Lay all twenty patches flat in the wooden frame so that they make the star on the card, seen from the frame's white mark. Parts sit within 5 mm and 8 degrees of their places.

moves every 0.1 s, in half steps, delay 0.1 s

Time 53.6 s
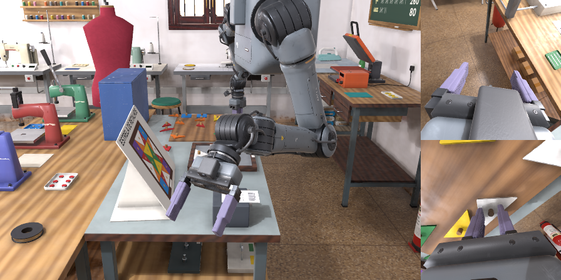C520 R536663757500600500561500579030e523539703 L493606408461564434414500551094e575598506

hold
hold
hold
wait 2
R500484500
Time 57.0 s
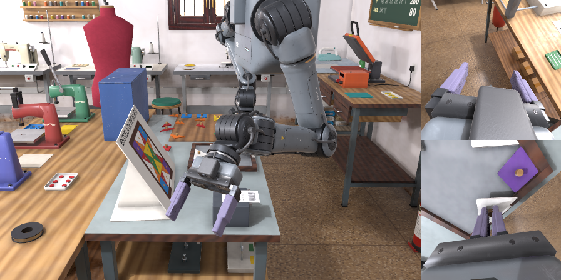C520 R538655638500600500562500578011e520541702 L493606408461564434414500551094e575598506

R500518500
R499524498
R500526497
R502518499
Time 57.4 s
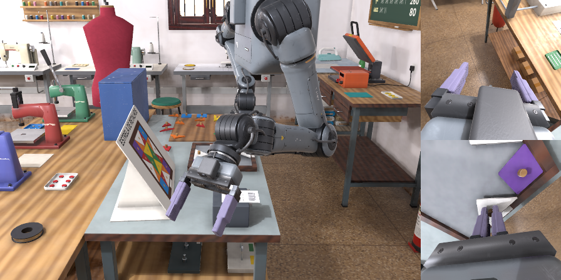C520 R537659637501600500562500578011e520543701 L493606408461564434414500551094e575598506

R503510500
hold
R503502500500500500519
hold
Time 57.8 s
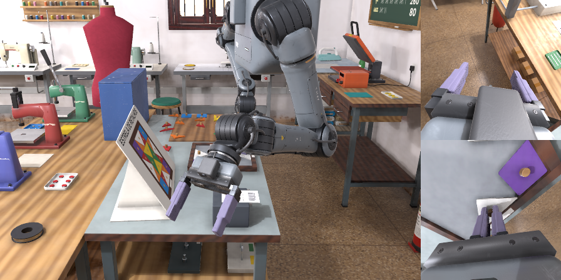C520 R538661637501600500562500578011e520545701 L493606408461564434414500551094e575598506

R500500500
hold
hold
hold
